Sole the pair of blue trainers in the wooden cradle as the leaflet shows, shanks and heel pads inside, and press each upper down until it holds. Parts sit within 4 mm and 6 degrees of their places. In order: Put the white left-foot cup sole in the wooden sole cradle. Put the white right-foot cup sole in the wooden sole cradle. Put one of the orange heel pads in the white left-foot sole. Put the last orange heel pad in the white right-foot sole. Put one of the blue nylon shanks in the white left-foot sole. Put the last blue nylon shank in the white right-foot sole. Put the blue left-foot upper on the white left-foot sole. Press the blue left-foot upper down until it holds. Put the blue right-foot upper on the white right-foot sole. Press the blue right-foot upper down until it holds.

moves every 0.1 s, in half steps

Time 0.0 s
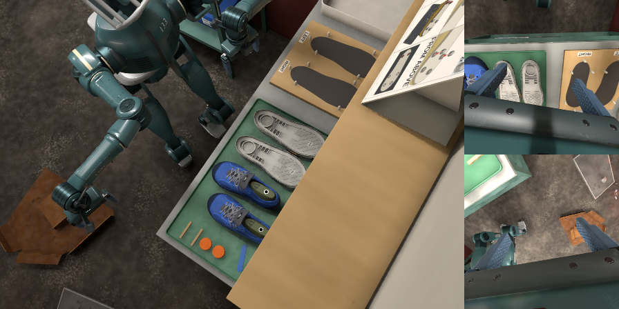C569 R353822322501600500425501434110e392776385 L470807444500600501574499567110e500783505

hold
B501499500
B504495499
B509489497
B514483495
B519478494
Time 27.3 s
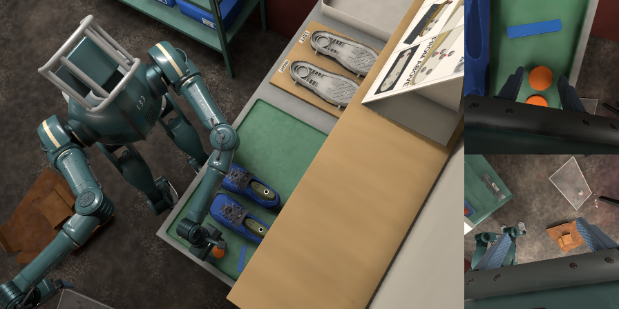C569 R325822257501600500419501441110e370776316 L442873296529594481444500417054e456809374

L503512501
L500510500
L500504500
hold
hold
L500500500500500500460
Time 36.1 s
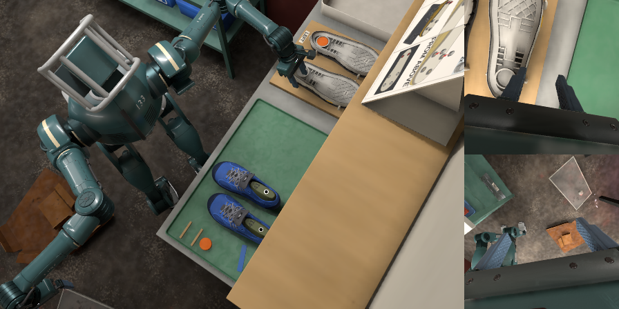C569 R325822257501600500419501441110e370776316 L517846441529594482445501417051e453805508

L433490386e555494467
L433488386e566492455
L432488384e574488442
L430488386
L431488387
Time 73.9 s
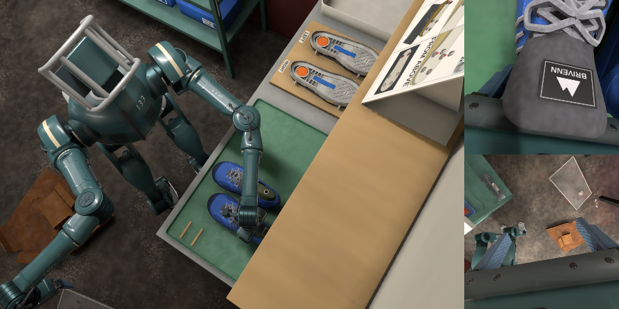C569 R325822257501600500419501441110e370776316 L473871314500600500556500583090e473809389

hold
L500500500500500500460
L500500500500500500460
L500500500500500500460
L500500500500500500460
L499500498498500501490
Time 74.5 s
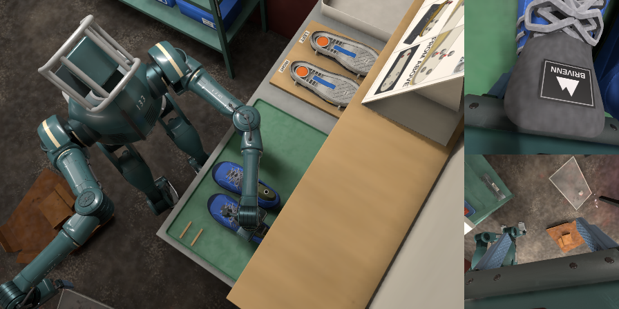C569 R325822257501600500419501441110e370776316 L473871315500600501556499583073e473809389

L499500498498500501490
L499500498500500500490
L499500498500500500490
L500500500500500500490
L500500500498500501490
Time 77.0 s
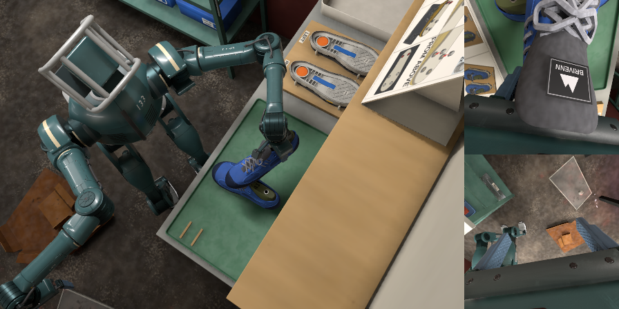C569 R325822257501600500419501441110e370776316 L498832375501600500441501581062e492794445

L551498629498426504500e482514619
L551500629498426504500e473514613
L550504628499426503500
L550508628498428501500
L551510626498428501500
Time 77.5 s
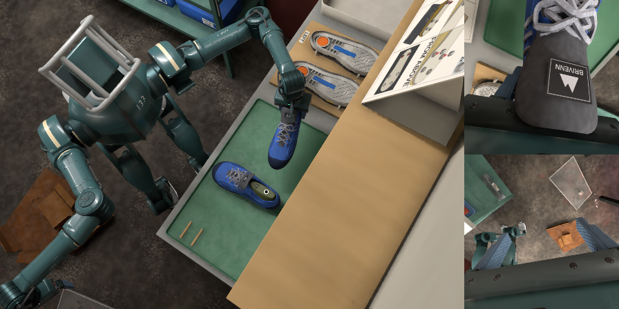C569 R325822257501600500419501441110e370776316 L511835409501600501403501526062e485798474

L550514625498428501500
L550516625498428501500
L549516626497428499500
L549516626497428499500
L550516625497430499500
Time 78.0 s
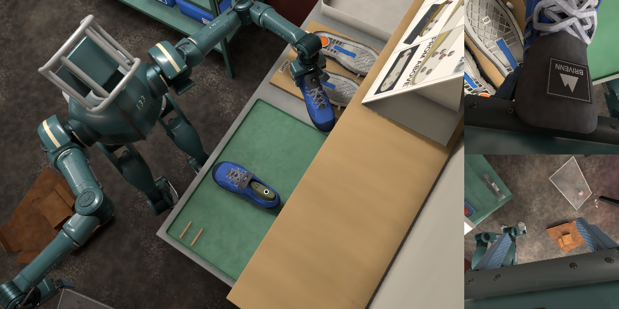C569 R325822257501600500419501441110e370776316 L525840442500600501409500459062e473801492

L551514622497430499500e467510533
Re500504500 L547514620499432498500e473512525
L541512603498442497500
L530508576498456497500
L519502545499474498500
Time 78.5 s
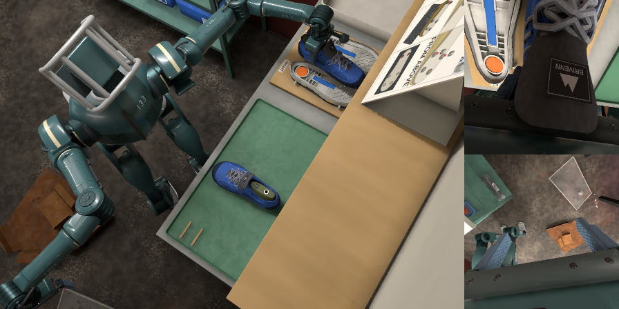C569 R325822257501600500419501441110e370777316 L536845469499600501442500418062e467803497

L508496516501490497500
hold
hold
hold
hold
L501494497497500495500
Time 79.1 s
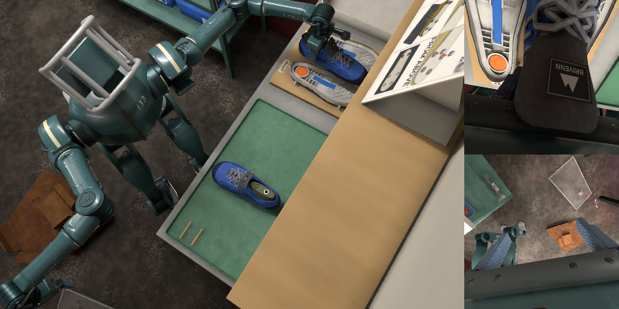C569 R325822257500600500419501441110e370777316 L536845470499600502444501417062e468802497

L501492497
hold
L499492498
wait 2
L514494522
L531494547496500498500
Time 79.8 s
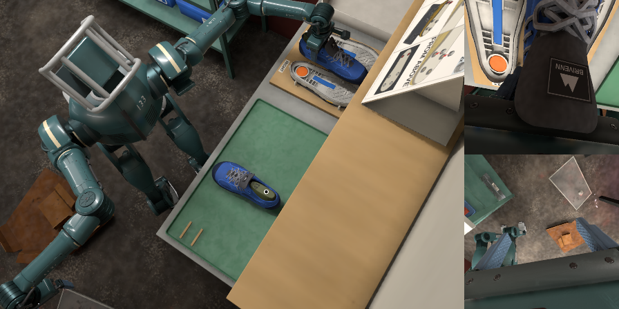C569 R325822257501600500419501441110e370777316 L537845471500600501444501417062e467802497

L546494570
L553494578497498495500
L550496577
L543502565
L527520542
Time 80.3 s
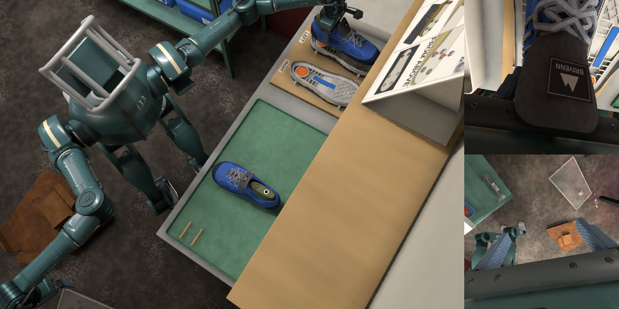C569 R325822257501600500419501441110e370777316 L550846490501600499445499417062e474801490

L514536522
L505538508
L501532502498500497500
L501526497
L499520498
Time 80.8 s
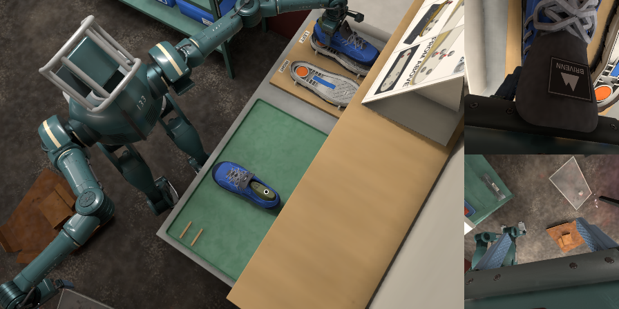C569 R325822257500600500419501441110e370777316 L552856493501600499445500417062e476801489

L500518500
L500516500
L500506500
hold
hold
L500494500
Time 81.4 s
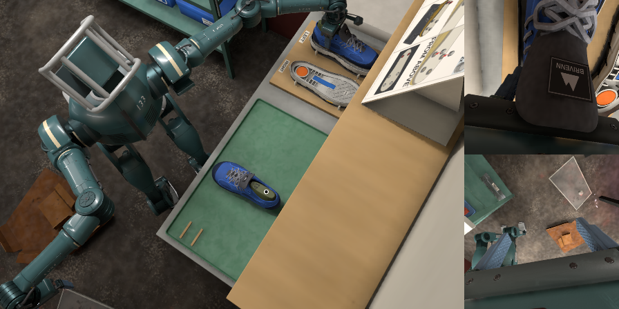C569 R325822257501600500419501441110e370777316 L552860493501600499445499417062e476801488

hold
hold
L500494500499500498500
L500500500500500500515
hold
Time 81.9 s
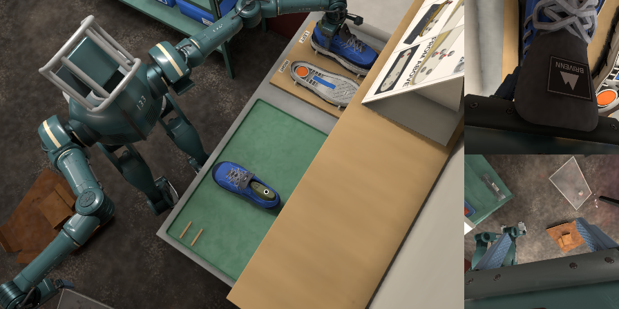C569 R325822257501600500419501441110e370777316 L552860493501600499445499417067e476801488

hold
hold
hold
L500506500
L500514500501500502500
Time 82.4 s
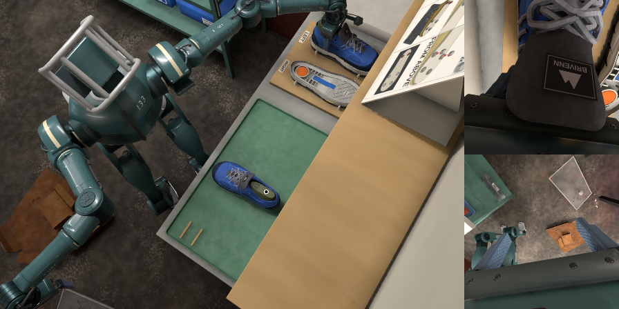C569 R325822257501600500419501441110e370777316 L552860493501600499445500417077e476801488

L502518499
L502524499
hold
L502524499
hold
hold
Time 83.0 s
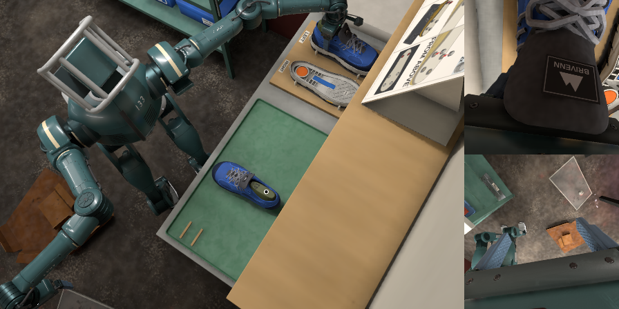C569 R324822257501600500419501441110e370777316 L551860493500600500445499417077e477801487

L503498498500500500513
L503466498
L503420501
L496388501
L490394495499506498500
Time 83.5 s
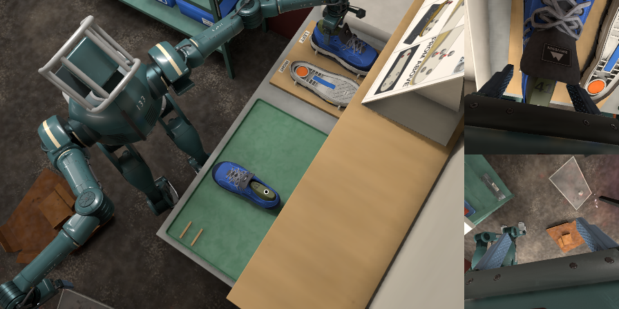C569 R325822257501600500419501441110e369777316 L551846493500600500445500417090e477800487

L480416487500512500500
L460446471500526500500
L439472451500540500500e452510555
Re502504499 L423492429501554502500e446514557
L414502408501566502500e451510549
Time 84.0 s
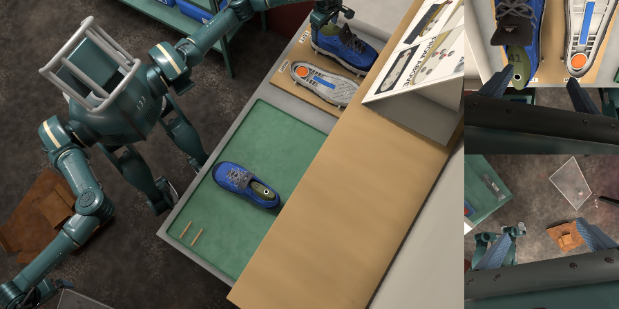C569 R325822257501600500419501441110e370777316 L540833483501600500424501435090e469802496

L416506393499572503500
L421506387499574503500
L431506380498574501500
L436506377498574501500
L441506373499576503500e532500476
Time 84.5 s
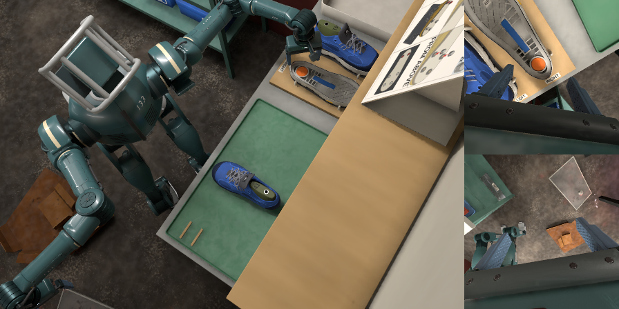C569 R325822257501600500419501441110e370777316 L520834454501600500400501496090e464801500

L448506372499576503500e544500464
L451506370499574503500e550496453
L454504370500574500500e554494441
L454506370500574500500
L455506372498574501500
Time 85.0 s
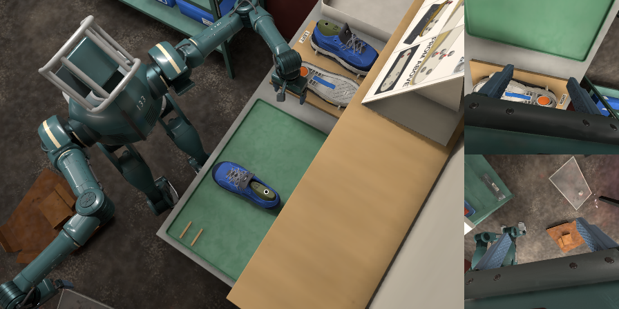C569 R325822257501600500419501441110e370777316 L507836420500600501421500561090e477801486

L455504372498574501500
L455504372500574500500
L455504372500572500500e544490392
L455504372500572500500e537488388
L453504373500574500500e528490382
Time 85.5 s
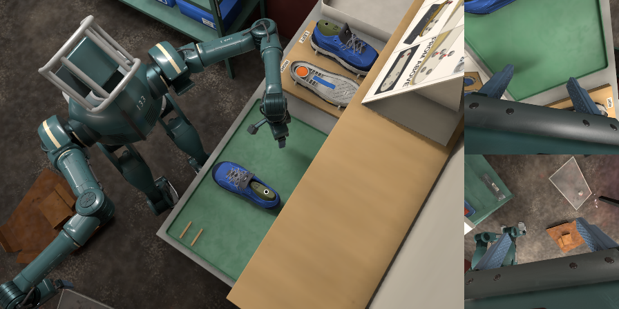C569 R325822257501600500419501441110e370777316 L496837389500600501470499595090e490798459

L450506375500574500500e518494381
L447506379498574501500
L448504384497572499500
L452504400499562498500
L460506424499550498500
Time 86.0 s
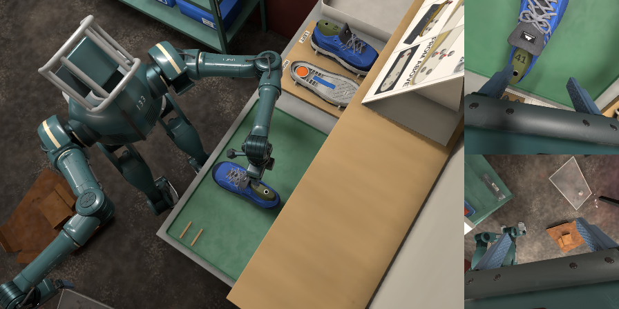C569 R325822257501600500419501441110e370777316 L482838357500600501536499593090e492797428

L476520451498532501500
L488530474498518501500
L496524491
L498508497
hold
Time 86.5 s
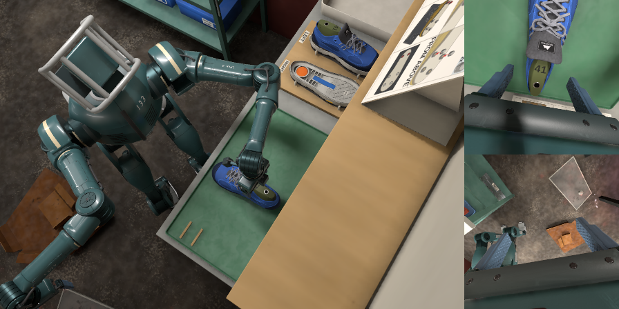C569 R325822257501600500419501441110e370777316 L477843348500600501556500583090e490799421

hold
hold
hold
L501500502
hold
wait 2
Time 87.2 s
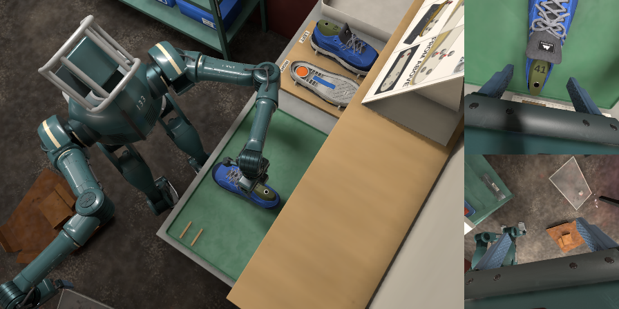C569 R325822257501600500419501441110e370777316 L477843348500600500555500583090e490799421

L505520497
L508538495499500498500
L508548495
L505546497
L502544499
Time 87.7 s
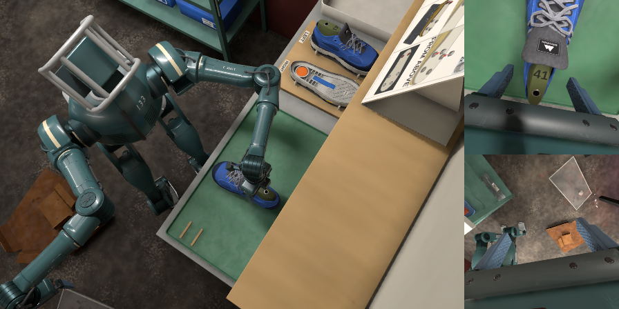C569 R325822257501600500419501441110e370777316 L479853347500600500555500583090e490803421

L500542500
L500540500
L500540500
L500540500
L500540500
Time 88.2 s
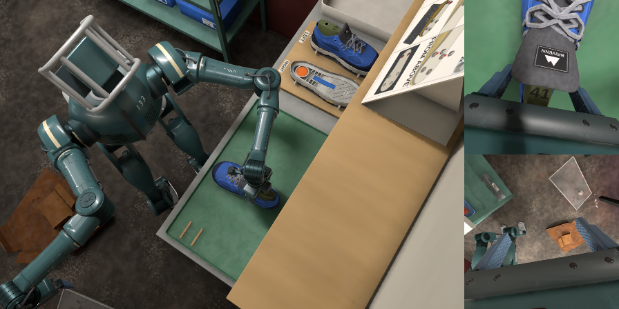C569 R325822257501600500419501441110e370777316 L479864347500600500555500583090e490808422

L500538500
L500534500
L500528500
L500522500
hold
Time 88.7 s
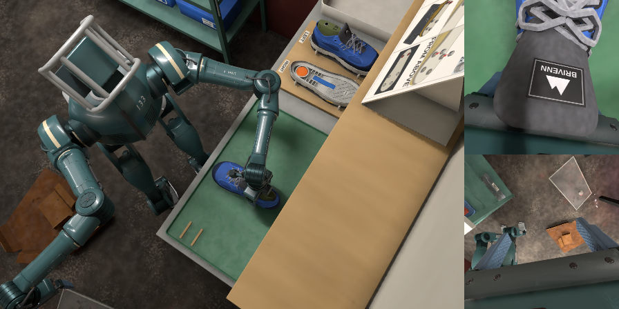C569 R325822257501600500419501441110e370777316 L478871347500600500555500583090e490811422

L500504500
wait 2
L500500500500500500460
L500500500500500500460
L500500500500500500460
L500500500500500500460
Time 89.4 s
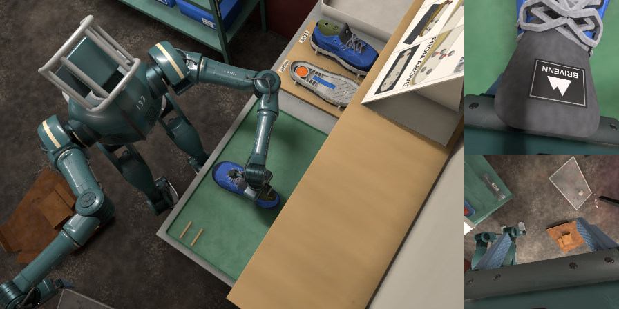C569 R325822257501600500419501441110e370777316 L478872347500600500555500583077e490811422

L501500502500500500490
L501502502500500500490
L501502502500500500490
L501502502502500499490
L501502502502500499490
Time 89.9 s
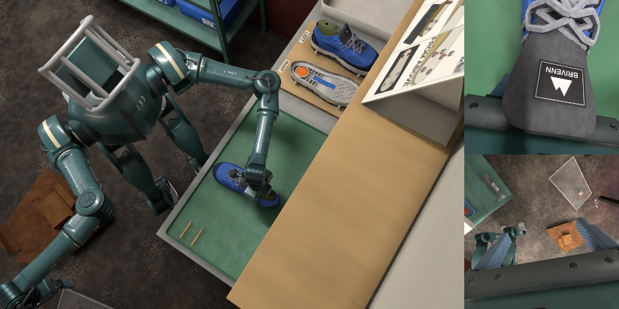C569 R325822257501600500419501441110e370777316 L478871347500600500555500583068e490811422

L501502502500500500490
L500502500500500500490
L500502500499500498490
L500502500499500498490
L500502500500500500490
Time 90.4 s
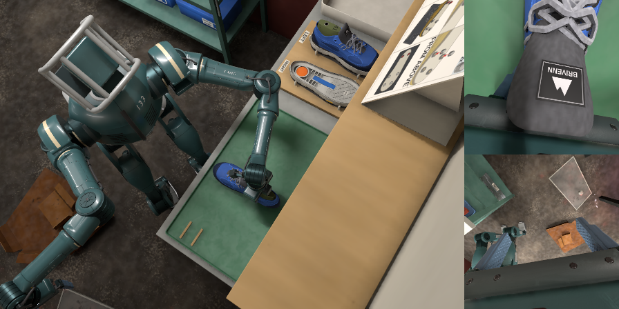C569 R325822257501600500419501441110e370777316 L478871347500600500555500583063e490811422

L500498500
L501478502e503484505
L503454505500496500500
L507438514500482500500
L510434530499468503500
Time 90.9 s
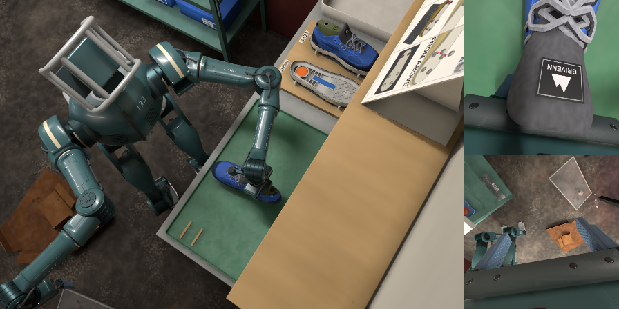C569 R325822257501600500419501441110e370777316 L480863350501600500548500588062e491808423

L516452547499454503500
L520470556501444502500
L523484564502436503500
L526484569502432503500
L526482574501428504500
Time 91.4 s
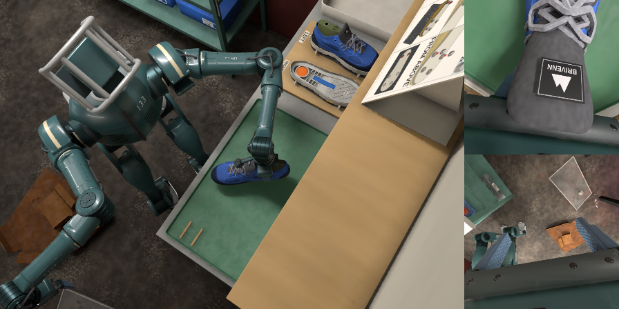C569 R325822257501600500419501441110e370777316 L486857366501600500493500600062e493805439

L525482572499428503500
L525482572499428503500
L525484572499430503500
L527482571499428503500
L526482569499428503500
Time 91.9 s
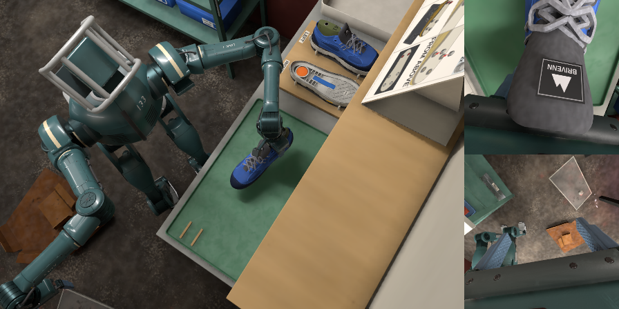C569 R325822257501600500419501441110e370777316 L493854383501600501437500578062e491804458

L524482570498428504500
L524482570498430504500
L527482571498430504500
L527482571498428501500
L527482571498428501500
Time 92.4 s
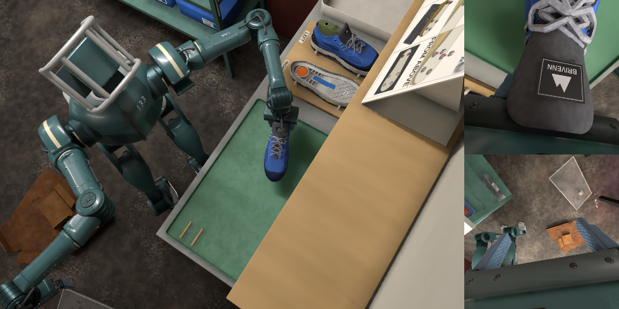C569 R325822257501600500419501441110e370777316 L501851404500600501401500515062e485802475

L526482569498430501500
L527484571498430501500
L527484571497428499500
L527482571496428501500
L526480569496430501500
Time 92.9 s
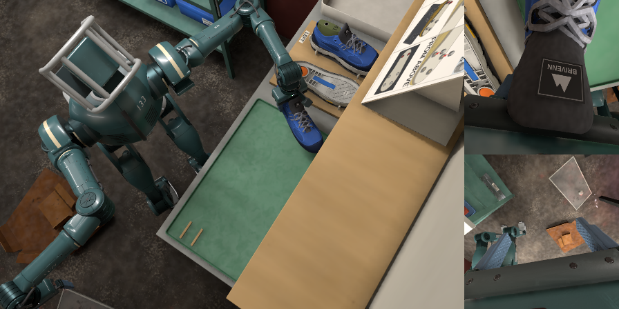C569 R325822257501600500419501441110e370777316 L508848423498600500413499450062e476800488

L525482567497432499500e469500540
L523484561499438498500e471504533
L519486547498452497500e477506527
L513488535498466497500e482500516
L506490517499482498500
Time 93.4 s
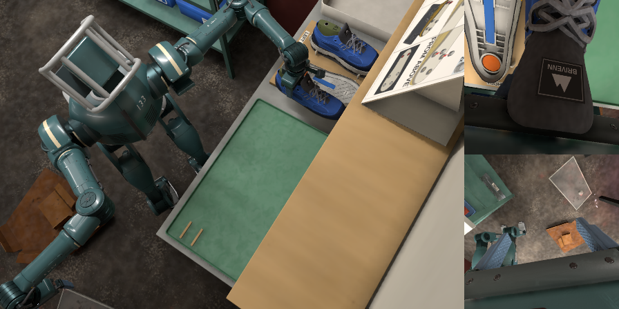C569 R325822257501600500419501441110e370777316 L513845436498600500445499416062e469800496

hold
hold
L499494498498502497500
hold
L502494503498500497500
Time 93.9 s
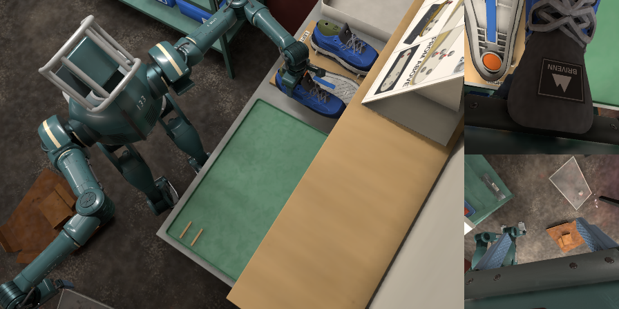C569 R325822257501600500419501441110e370777316 L513845436498600500445499416062e469800496

L514494522
L529494545499500496500
L543494570
L552494580498502494500
L550496580
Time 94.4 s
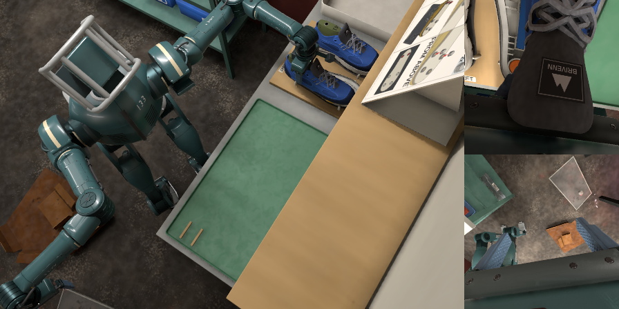C569 R325822257501600500419501441110e370777316 L523845451499600499444499417062e466799499

L542500568
L528516544e499506503
L514534522
L506538506501502497500
L501534502
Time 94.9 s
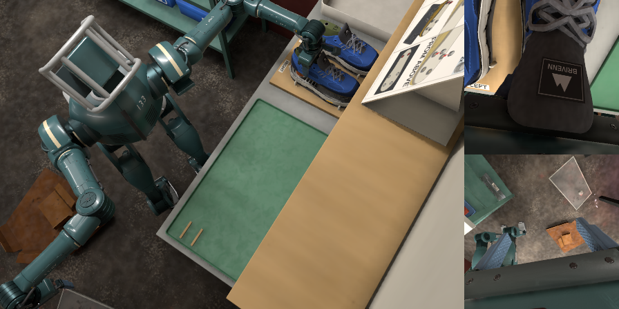C569 R325822257501600500419501441110e370777316 L529853460500600500444500417062e465800500

L499526498
L499522498
L500518500
L500516500
hold
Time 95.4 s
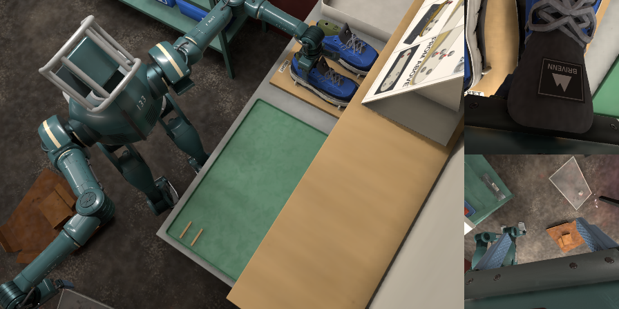C569 R325822257501600500419501441110e370777316 L529860460500600500444500417062e465800500

L499498498
hold
hold
L500494500498500497500
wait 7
L500498500500500500514
hold
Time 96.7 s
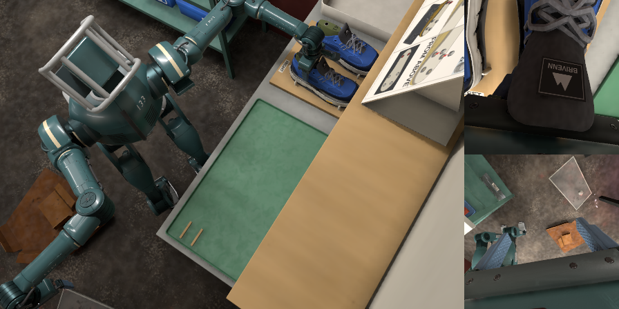C569 R325822257501600500419501441110e370777316 L529860460500600500444500417069e465800500

hold
L498502501
hold
L499508498
L499512498
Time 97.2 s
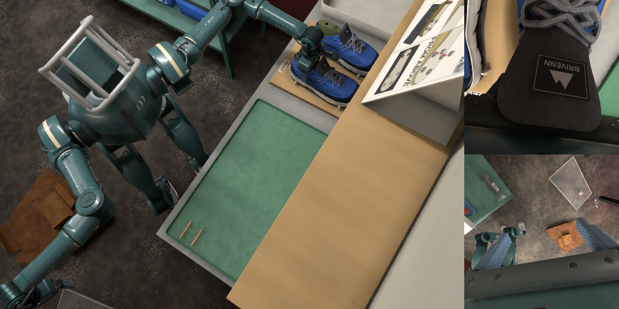C569 R325822257501600500419501441110e370777316 L529860460501600500444500417076e465800500

L500514500
L500518500
L500522500
L500526500497500499500
hold
